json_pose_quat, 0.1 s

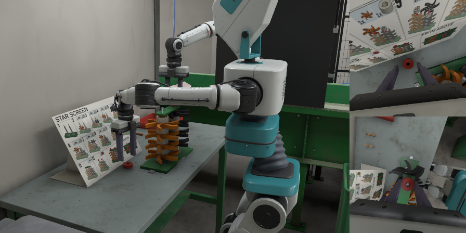R 416 -85 260, 0 0 -100, -100 -4 0, 42. L 548 130 59, 0 0 -100, -26 -97 0, 65. Base. Camera -137 1348 630, 34 -90 -27, -93 -36 1
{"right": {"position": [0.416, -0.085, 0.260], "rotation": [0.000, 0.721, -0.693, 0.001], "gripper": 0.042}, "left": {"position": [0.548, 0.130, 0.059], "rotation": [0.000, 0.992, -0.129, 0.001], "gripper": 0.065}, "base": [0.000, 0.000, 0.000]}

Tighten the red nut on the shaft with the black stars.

{"right": {"gripper": 0.058}, "left": {"position": [0.548, 0.131, 0.059]}}
